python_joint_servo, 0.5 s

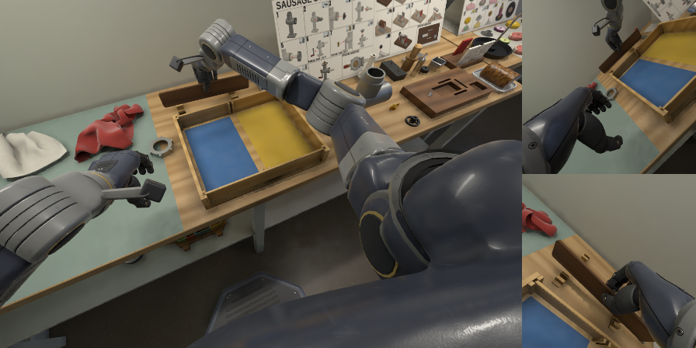R joints 18 75 -66 50 48 -58 23, 734 -127 965, 9 1 -100, 99 15 9, 0, tips 17 41 123, 20 56 125, 5 54 125, -13 51 121, -27 53 109. L joints 43 61 -73 134 36 -99 53, 401 95 1021, 14 -4 -99, -96 26 -14, 60, tips 15 -9 124, 21 -84 125, 4 -84 125, -12 -85 121, -28 -87 109. Torso joints 581. Base. Head -25 58. Camera 97 -29 1428, 48 -22 -85, -42 -91 0
right.servo_j([0.309, 1.304, -1.157, 0.879, 0.831, -1.007, 0.396])
right.gripper.move(0.000)
right.move_thumb(0.017, 0.041, 0.123)
right.move_index(0.020, 0.056, 0.125)
right.move_middle(0.005, 0.054, 0.125)
right.move_ring(-0.013, 0.051, 0.121)
right.move_little(-0.027, 0.053, 0.109)
left.servo_j([0.747, 1.057, -1.275, 2.346, 0.631, -1.722, 0.929])
left.gripper.move(0.060)
left.move_thumb(0.015, -0.009, 0.124)
left.move_index(0.021, -0.084, 0.125)
left.move_middle(0.004, -0.084, 0.125)
left.move_ring(-0.012, -0.085, 0.121)
left.move_little(-0.028, -0.087, 0.109)
torso.move(0.581)
base.move(0.000, 0.000, 0.000)
head.move(-0.437, 1.014)

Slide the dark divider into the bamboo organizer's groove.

right.servo_j([0.427, 1.317, -1.132, 1.023, 1.002, -1.072, 0.158])
right.move_thumb(0.016, 0.066, 0.111)
right.move_index(0.020, 0.038, 0.118)
right.move_middle(0.005, 0.048, 0.122)
right.move_ring(-0.012, 0.048, 0.120)
right.move_little(-0.027, 0.054, 0.109)
left.servo_j([0.740, 1.066, -1.260, 2.345, 0.643, -1.731, 0.931])
left.move_index(0.021, -0.083, 0.125)
left.move_middle(0.004, -0.083, 0.125)
torso.move(0.579)
head.move(-0.438, 1.012)
